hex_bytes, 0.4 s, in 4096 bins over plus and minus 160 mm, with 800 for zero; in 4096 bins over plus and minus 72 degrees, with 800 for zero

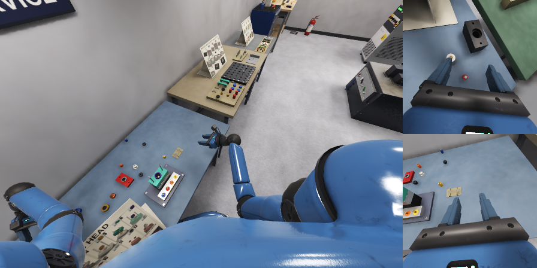R 6 714 484, -74 54 40, 47 0 88, 44. L -709 748 -9, 12 75 -65, -93 -15 -34, 80. Base. Camera 1647, 0 80 60, 100 0 0

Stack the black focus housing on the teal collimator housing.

800800800800800800873AF1918BA49CF7BB691260800800800
